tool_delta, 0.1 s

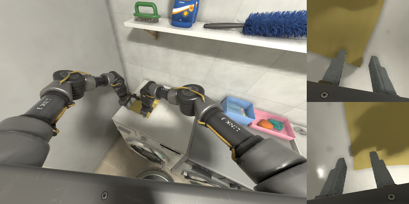R -61 667 442, -13 98 13, 38 -7 92, 39. L -194 667 514, 15 99 1, -38 7 -92, 39. Base. Head 5 50. Camera 1006, 0 77 64, 100 0 0

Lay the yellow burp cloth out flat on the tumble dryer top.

R499500506 L499500506 B500500500
